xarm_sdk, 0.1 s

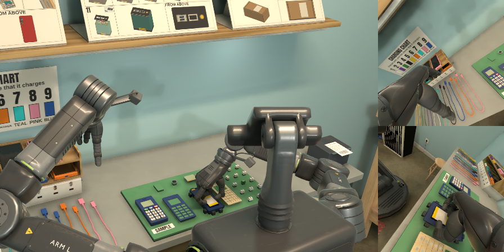R 464 -162 24, -6 -6 -100, -1 100 -5, 17, tips 17 24 107, 17 68 108, 6 45 64, -10 42 57, -22 41 52. L 480 216 303, 0 0 -100, -100 0 0, 96, tips 15 12 123, 21 -106 124, 4 -106 125, -13 -107 122, -28 -104 102. Base. Camera -423 478 864, 76 -46 -46, -49 -87 6
right.set_servo_cartesian([464.1, -162.1, 24.2, -176.8, -3.6, -179.7])
right.set_gripper_position(154)
right.move_thumb(17.1, 24.1, 106.7)
right.move_index(17.0, 68.5, 108.0)
right.move_middle(6.2, 44.6, 64.0)
right.move_ring(-10.1, 41.9, 57.4)
right.move_little(-21.6, 41.2, 52.2)
left.set_servo_cartesian([480.0, 215.9, 303.4, -180.0, 0.1, -90.0])
left.set_gripper_position(850)
left.move_thumb(15.0, 12.0, 123.1)
left.move_index(21.1, -105.7, 124.2)
left.move_middle(4.0, -106.2, 125.3)
left.move_ring(-12.6, -106.9, 121.5)
left.move_little(-28.1, -104.4, 102.2)
base.move(0.0, 0.0, 0.0)

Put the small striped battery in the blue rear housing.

right.set_servo_cartesian([465.1, -161.4, 22.8, -177.0, -3.5, -179.7])
right.set_gripper_position(19)
right.move_thumb(17.0, 27.2, 105.4)
right.move_index(17.5, 63.9, 106.4)
right.move_middle(6.3, 44.6, 63.9)
right.move_ring(-10.5, 41.4, 57.9)
right.move_little(-21.2, 41.2, 52.1)
left.set_servo_cartesian([480.1, 216.0, 303.4, -180.0, 0.1, -90.0])
base.move(-0.1, -0.1, 0.0)
